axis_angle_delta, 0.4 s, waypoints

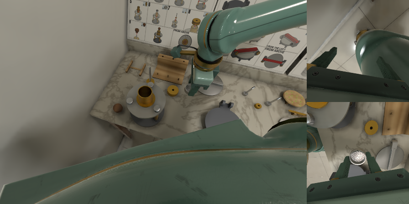R 321 -216 987, 0 -1 -100, 91 -41 0, 43. L 119 235 468, 0 0 -100, 0 -100 0, 110. Base. Head -15 64. Camera 127 -16 1351, 42 -11 -90, -26 -97 0

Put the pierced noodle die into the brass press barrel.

right position: 1.0 9.3 5.3; rotation: 0.98 0.18 0.11 0.4; gripper: 3.8
left position: 0.0 0.0 0.0
base: 0.0 0.0 0.0
head: 0.0 -0.1
